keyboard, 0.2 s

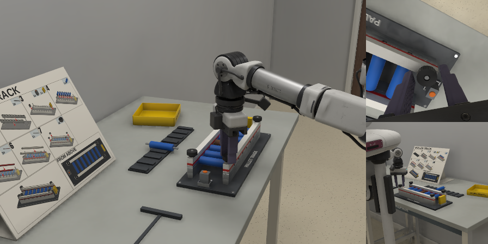R 110 449 1005, 0 100 1, 29 1 -96, 37. Base. Camera 1354, 0 34 94, 100 1 0

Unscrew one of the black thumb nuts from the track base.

> d1 r1 e24 x18
